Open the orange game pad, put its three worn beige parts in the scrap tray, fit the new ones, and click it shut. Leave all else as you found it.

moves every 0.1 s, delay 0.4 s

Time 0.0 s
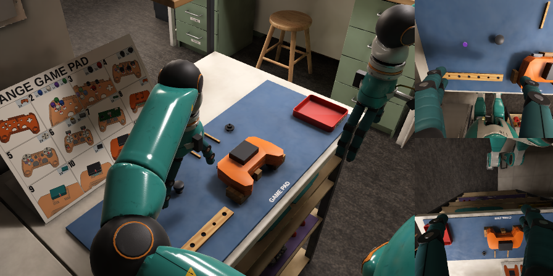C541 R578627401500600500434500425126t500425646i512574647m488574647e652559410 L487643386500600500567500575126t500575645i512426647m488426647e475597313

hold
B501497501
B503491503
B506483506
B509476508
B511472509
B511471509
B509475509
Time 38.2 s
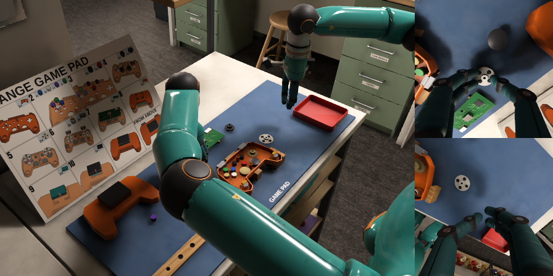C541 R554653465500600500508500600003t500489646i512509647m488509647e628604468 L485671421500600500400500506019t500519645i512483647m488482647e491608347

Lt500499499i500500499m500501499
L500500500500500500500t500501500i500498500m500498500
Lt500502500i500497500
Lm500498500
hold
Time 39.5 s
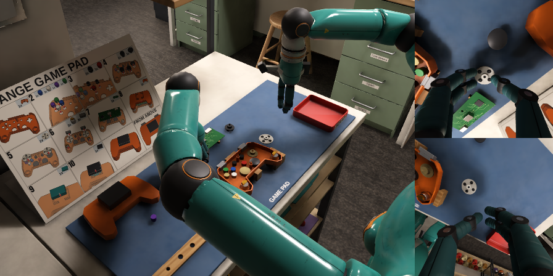C541 R550653459502600500508499600003t500489646i512509647m488509647e624604468 L485670421500600500400500506024t500521645i512480647m488480647e491608347

R466502459501500496500e453501480 L488480476500495500500
R468501459501500496500e454499476 L482490463500494500500
R467500458500500496500e456497472 L479496454500493500500
R467500460500500496500e459491468 L479498451499492499500
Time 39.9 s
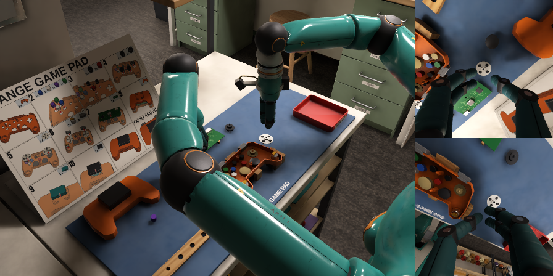C541 R536654442508600502507497600003t500489646i512509647m488509647e604604464 L484658419500600500400500505024t500521645i512480647m488480647e492602346

R470501464501500497500e462490466 L480496453499492499500e486493455
R474503468501499497500 L483495458500493500500
R481507476501499498500 L486496466500494500500
R489513487 L489500476499496500500
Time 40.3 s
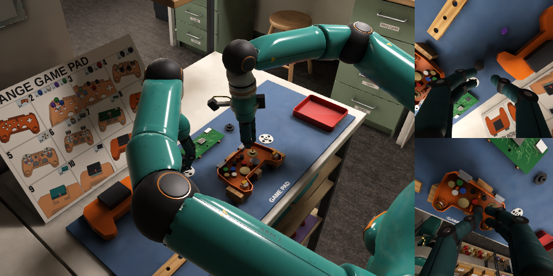C541 R521654424515599503507496600003t500489646i512509647m488509647e583603453 L476653403499600500400500495024t500521645i512480647m488480647e484598331

R494513495500500500500 L493500486499497500500
R498510499
R500507500 L500500499
R500503500
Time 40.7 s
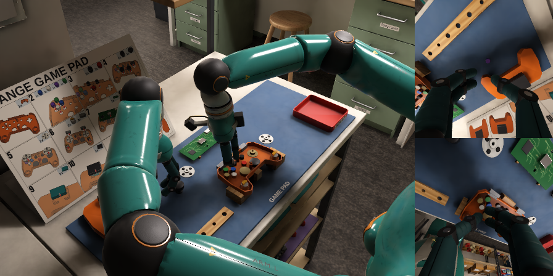C541 R511656412519598505506494600003t500489646i512509647m488509647e569602440 L469652386500600500401500485024t500521645i512480647m488480647e479595313

hold
hold
hold
hold
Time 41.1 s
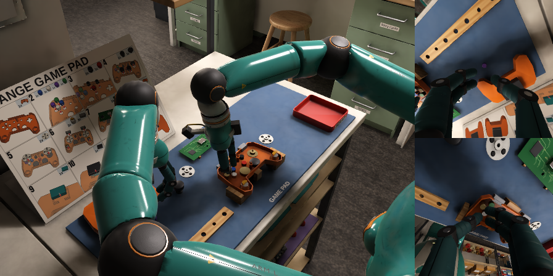C541 R510660411519598504506494600003t500489646i512509647m488509647e567604439 L468652383500600500401500483024t500521645i512480647m488480647e478595310

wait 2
R500504501 Lt500495500i500505500m500505500
R500508501
R501509501 Li500505500
R500508500 Lt500495500i500505500m500505500
R500506500 Lt500495500i500505500m500505500
R499504500 Lt500495500i500505500m500505500
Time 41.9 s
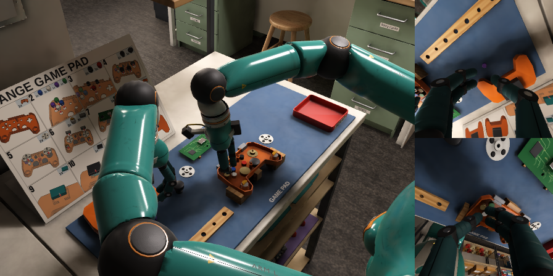C541 R510661412519598504506494600003t500489646i512509647m488509647e567604439 L468652383500600500401500483023t500520645i512481647m488481647e478595310

Lt500497499i500503499m500503499
Lt500490496i500509497m500508497
Lt500497499i500503499m500502499
Lt500493497i500506498m500506498
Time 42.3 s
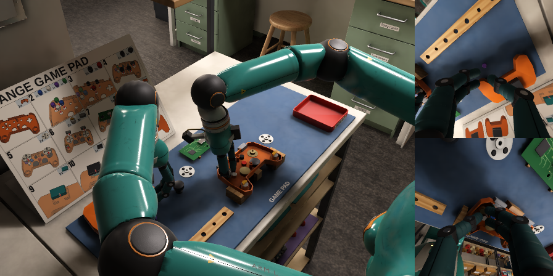C541 R510664412519598504506494600003t500489646i512509647m488509647e567606439 L468652383500600500401500483010t500514645i512487647m488487647e478595310

Lt500504502i500497501m500497501
Rm500501500 Li500497502m500497502
Lm500497502
Rt500505500i500495500m500495500 Li500498501
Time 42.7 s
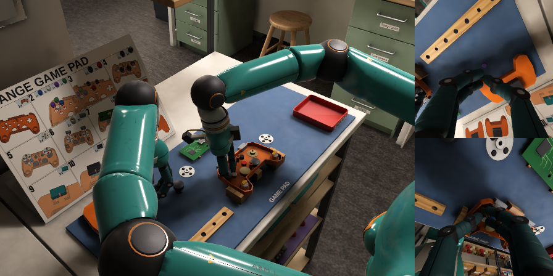C541 R510665412519598504506494600003t500489646i512509647m488509647e567606439 L468652383500600500401500483000t500506643i512493645m488493645e478595310

hold
Rt500503500i500497500m500497500
Rt500504499i500497499m500497499
Ri500497499m500497499
hold
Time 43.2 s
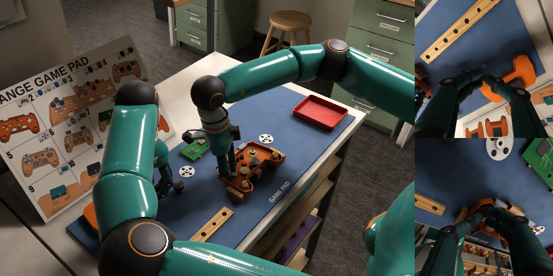C541 R510665412519598504506494600002t500490646i512509647m488509647e567606439 L468652383500600500401500483002t500510645i512491647m488491647e478595310

Rt500504498
R500499500
R500497500
R501496499
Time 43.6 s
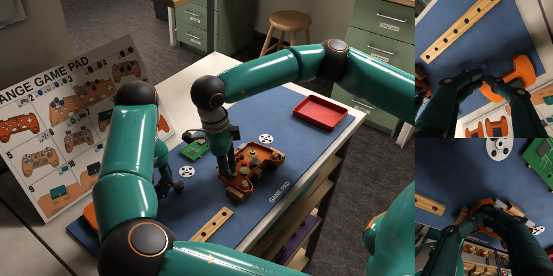C541 R510665412519598504506494600000t500493646i512506647m488505646e567606439 L468652383500600500401500483002t500510645i512491647m488491647e478595310

R501496499
R500497500
R500498500
hold
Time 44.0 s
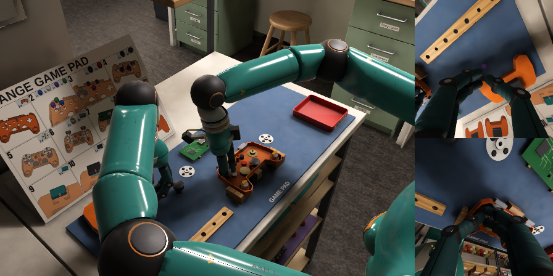C541 R510664412519598504506494600000t500494645i512507647m488504646e567606439 L468652383500600500401500483002t500510645i512491647m488491647e478595310

hold
R501490500
R502480501
R506474504
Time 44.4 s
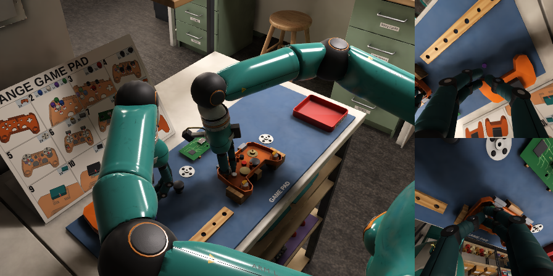C541 R510663412519598504506494600000t500494645i512507647m488504646e567606439 L468652383500600500401500483002t500510645i512491647m488491647e478595310

R512474509e512479507 Le500500500
R521483517500499500500e521478515
R530492524e530487525
R537498528500498499500e536496530
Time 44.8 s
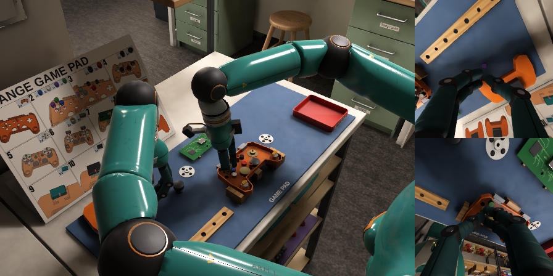C541 R511658412519598504506494600000t500494645i512507647m488504646e568603439 L468652383500600500401500483002t500510645i512491647m488491647e478595310

R541500530e540497530
R543501530500499499500
R543501530500498500500
R543501532
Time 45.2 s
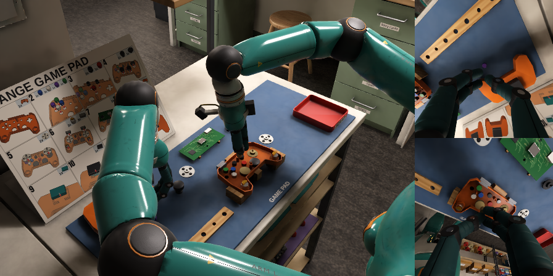C541 R519651418518598505505494600000t500494645i512507647m488504646e577596446 L468652383500600500401500483002t500510645i512491647m488491647e478595310

R541499533499498499500
R541500534
R541501534500499499500e548500511
R542501534501498500500e549498507
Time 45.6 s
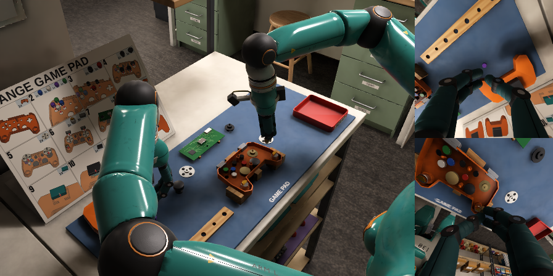C541 R538651431518598506502494600000t500494645i512507647m488504646e595595458 L468652383500600500401500483002t500510645i512491647m488491647e478595310

R541500532500498500500
R541499531
R540498531500499499500
R538501529500498499500
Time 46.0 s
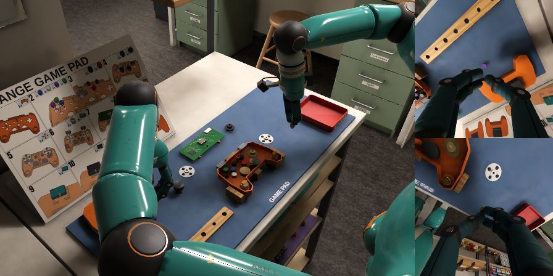C541 R556651446519598505500495600000t500494645i512507647m488504646e617596465 L468652383500600500401500483002t500510645i512491647m488491647e478596310

R535506525
R524516517501499500500
R513523510501499500500
R505521504
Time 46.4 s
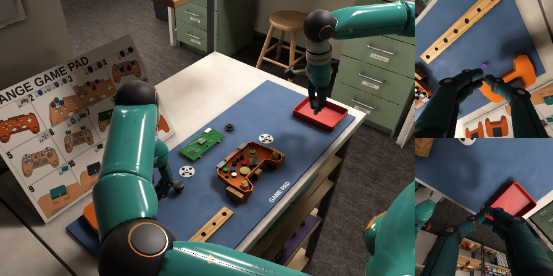C541 R575651460518598506497495600000t500494645i512507647m488504646e638597466 L468652383500600500401500483002t500510645i512491647m488491647e478596310

R501516501
R499508500
hold
hold
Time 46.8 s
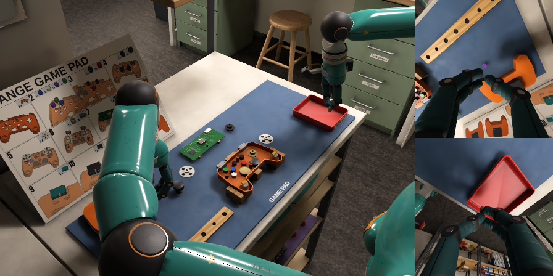C541 R586657468518598506495494600000t500494645i512507647m488504646e649599464 L468652383500600500401500483002t500510645i512491647m488491647e478596310

R500500500
hold
hold
R499505501
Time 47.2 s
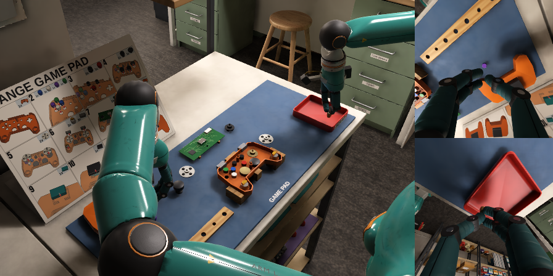C541 R586661468519598506495494600000t500494645i512507647m488504646e649600464 L468652383500600500401500483002t500510645i512491647m488491647e478596310

R499510501
R499512500
R499511500
R500508500
R500505500
hold
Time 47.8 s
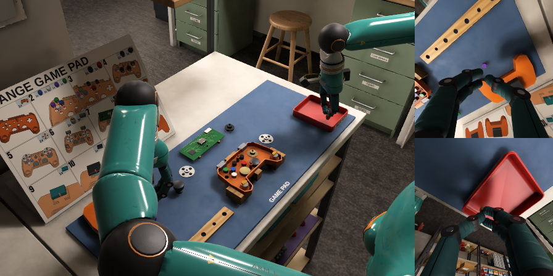C541 R586664468519598506495494600000t500494645i512507647m488504646e649600464 L468652383500600500401500483002t500510645i512491647m488491647e478595310

hold
hold
Rt500502499m500499499
Rt500499500i500500499m500502500
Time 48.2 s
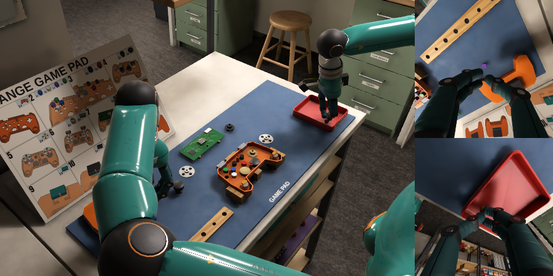C541 R586667468519598506495494600000t500494645i512507647m488504646e649601465 L468652383500600500401500483002t500510645i512491647m488491647e478595310

Rt500495500i500503499m500506500
Rt500494500i500505499m500507500
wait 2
R500496500
R499488499e500495499
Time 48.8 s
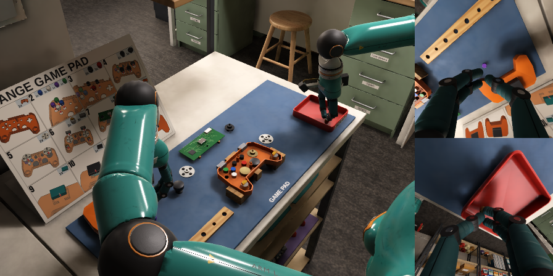C541 R586667468519598506495494600000t500493645i512507647m488506646e649601465 L468652383500600500401500483002t500510645i512491647m488491647e478595310

R497479497e499491498
R494472495500499501500
R486474488499499502500
R476483478499498503500
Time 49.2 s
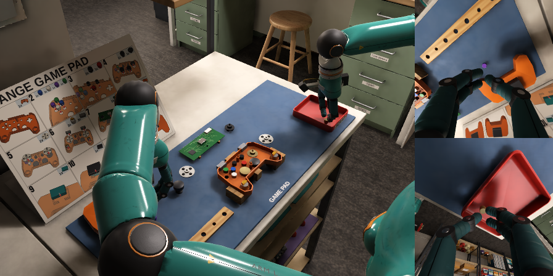C541 R586666468519598506495494600006t500488645i512511646m488511646e649601465 L468652383500600500401500483002t500510645i512491647m488491647e478596310

R467492471500497504500
R460496466499497506500
R457498465499497506500
R457498466499497506500e461495500
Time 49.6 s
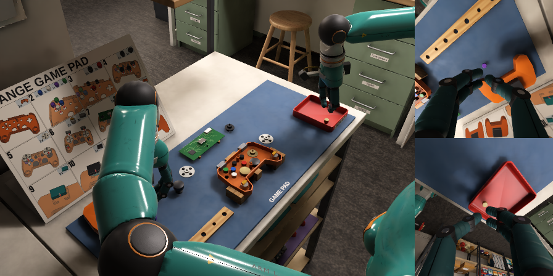C541 R582656466517598506495495600006t500488645i512511646m488511646e647598464 L468652383500600500401500483002t500510645i512491647m488491647e478596310

R458498468499497507500
R459499468498497507500
R458501467498497506500
R457501467499497506500
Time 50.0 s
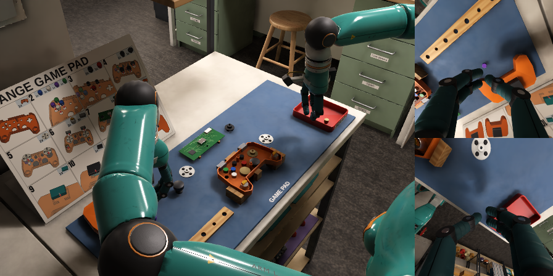C541 R566654452509599506490495599006t500488645i512511646m488511646e632597466 L468652383500600500401500483002t500510645i512491647m488491647e478596310

R457500467499497507500
R457500466498497507500e463499488
R459501467498497506500
R463501470499497506500
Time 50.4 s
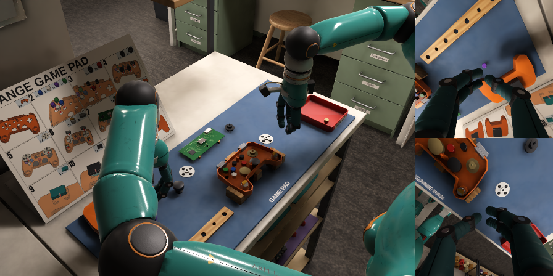C541 R547653437500600504486496599006t500488645i512511646m488511646e615597465 L468652383500600500401500483002t500510645i512491647m488491647e478596310

R472505476499497505500
R484511485
R494515493499499502500
R499513498
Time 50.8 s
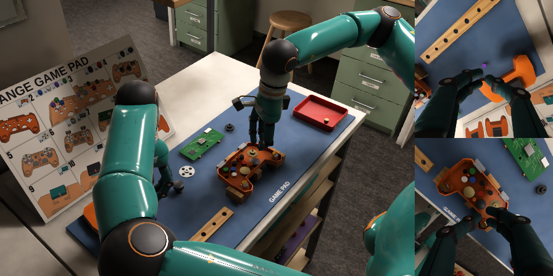C541 R528653423491600502482496598006t500488645i512511646m488511646e597597459 L468652383500600500401500483002t500510645i512491647m488491647e478595310

R501508500
hold
hold
hold
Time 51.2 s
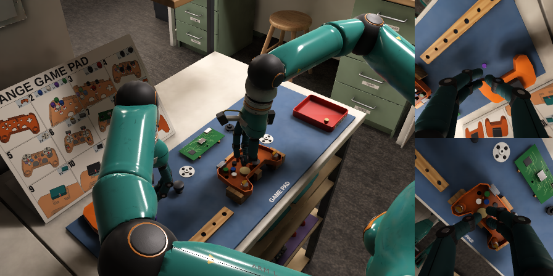C541 R519658415486599501479496598006t500488645i512511646m488511646e589600456 L468652383500600500401500483002t500510645i512491647m488491647e478596310

hold
hold
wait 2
R502504500500501500500t500498500i500502500m500502500
R503509500
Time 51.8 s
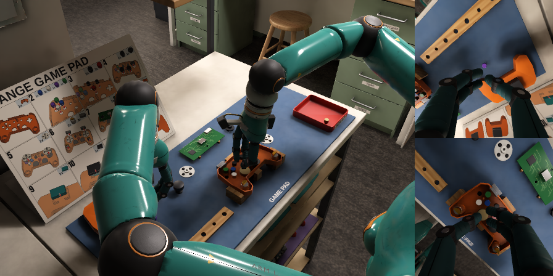C541 R519660415485599500479497598006t500488645i512511646m488511646e590601457 L468652383500600500401500483002t500510645i512491647m488491647e478595310

R502511500
R501510499
R500507499
R500504500
hold
R500501500
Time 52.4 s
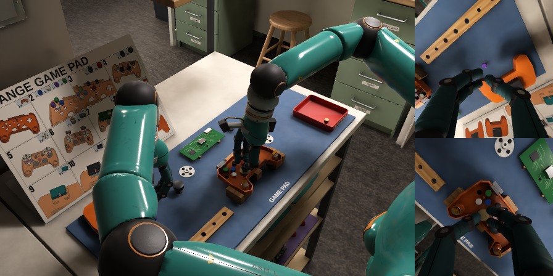C541 R520663415485599500480497598010t500486645i512513646m488513646e590602457 L468652383500600500401500483002t500510645i512491647m488491647e478596310

hold
hold
hold
hold
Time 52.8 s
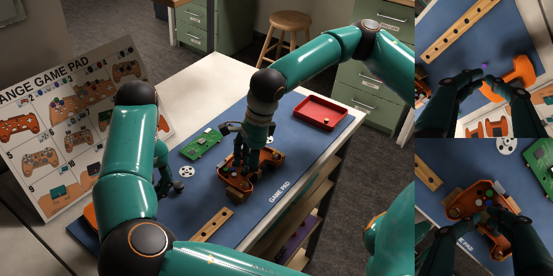C541 R520665415485599500480497598010t500486645i512513646m488513646e590603457 L468652383500600500401500483002t500510645i512491647m488491647e478595310

hold
Rt500505500i500496500m500496500
hold
Ri500496500m500496500
Rt500499499i500496500m500500499
Rt500499499i500496500m500500499
Ri500496500
Rt500502500i500500499m500498500
Rt500504499i500500499m500497499
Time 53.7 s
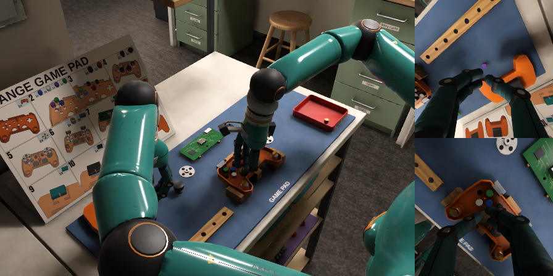C541 R520665415485599500480497598006t500488646i512509646m488513647e590603457 L468652383500600500401500483002t500510645i512491647m488491647e478595310

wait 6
R500497501
R500494501
R500491500
R500491500
R500491500e501493499
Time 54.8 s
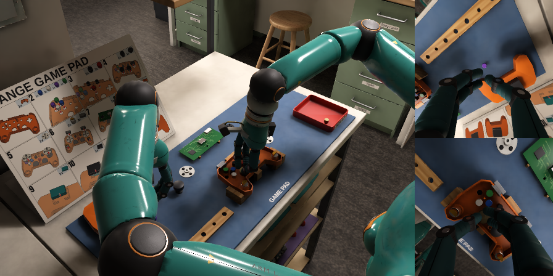C541 R520665415485599500480497598005t500488645i512507645m488513647e590603457 L468652383500600500401500483002t500510645i512491647m488491647e478595310

R500491501e502492498
R500491500
R500494500
R500495500
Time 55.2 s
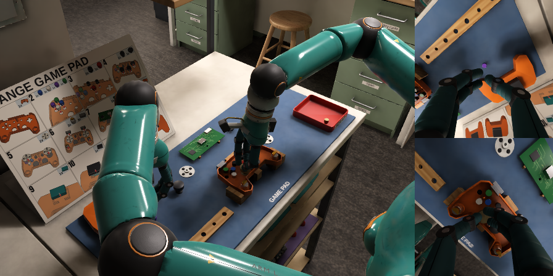C541 R520661415485599501480496598005t500488645i512507645m488513647e590602457 L468652383500600500401500483002t500510645i512491647m488491647e478595310

hold
hold
hold
R500492500
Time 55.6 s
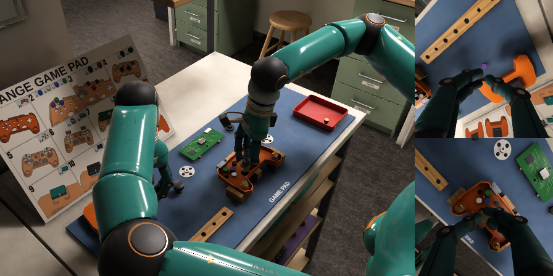C541 R520658415485599501480496598005t500488645i512507645m488513647e591599457 L468652383500600500401500483002t500510645i512491647m488491647e478595310

R501483501500502500500
R506479508501506500500
R512481515500510500500
R521488524500516500500
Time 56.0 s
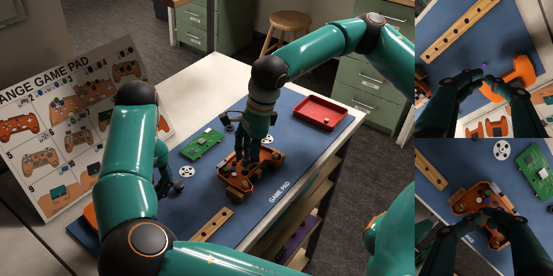C541 R520657415485599500480497598005t500488645i512507645m488513647e591599457 L468652383500600500401500483002t500510645i512491647m488491647e478595310

R527495531500522500500
R530499535500525499500
R532501538500527499500e539496511
R534501539500527500500
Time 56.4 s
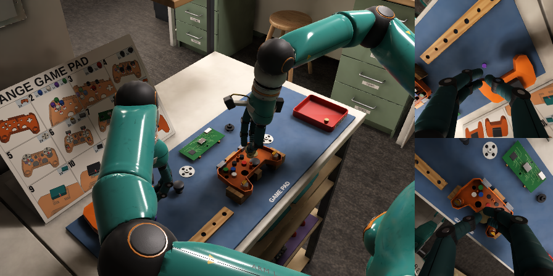C541 R524649420485599502492496600005t500488645i512507645m488513647e594595458 L468652383500600500401500483002t500510645i512491647m488491647e478595310

R535500539500527500500
R535499539500527499500
R535499538500527499500
R535499539500528500500
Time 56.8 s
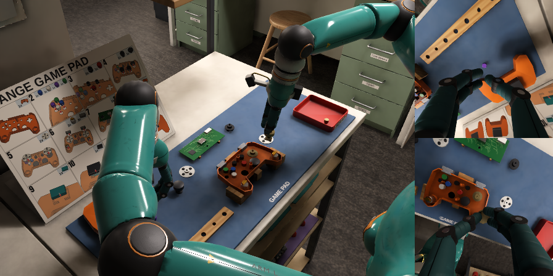C541 R538649436487599508530496595005t500488645i512507645m488513647e610594463 L468652383500600500401500483002t500510645i512491647m488491647e478595310

R534500541501527500500e536499498
R532501541501527499500
R530501540500527499500
R529505536500524500500
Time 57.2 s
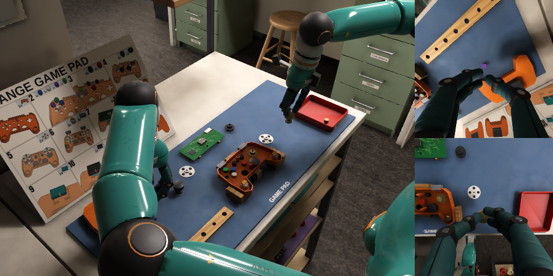C541 R554648453492599512566497575005t500488645i512507645m488513647e628595465 L468652383500600500401500483002t500510645i512491647m488491647e478595310

R525509530500520500500
R518516521501514499500
R510522513501508500500
R504520505
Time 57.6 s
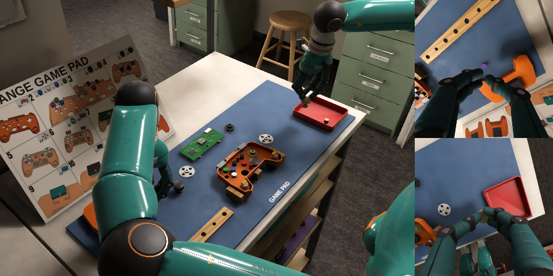C541 R568649470497599514590497543005t500488645i512507645m488513647e643595464 L468652383500600500401500483002t500510645i512491647m488491647e478595310

R501514501
R500507499
hold
hold
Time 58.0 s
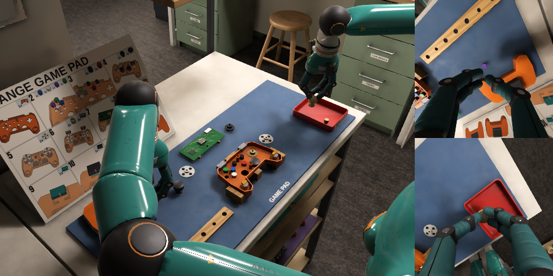C541 R575656478500599515597496525005t500488645i512507645m488513647e649598464 L468652383500600500401500483002t500510645i512491647m488491647e478595310

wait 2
R499505500
R499510500
R500512499
R500510499
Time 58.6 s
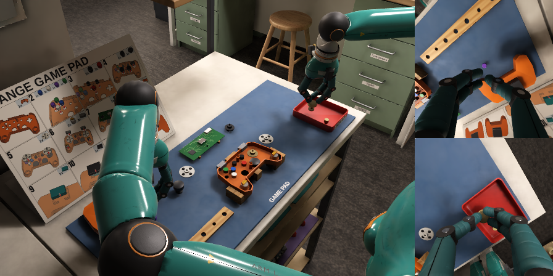C541 R575659478500599515597496526005t500488645i512507645m488513647e650599464 L468652383500600500401500483002t500510645i512491647m488491647e478595310

R500507500
R500504500
hold
hold
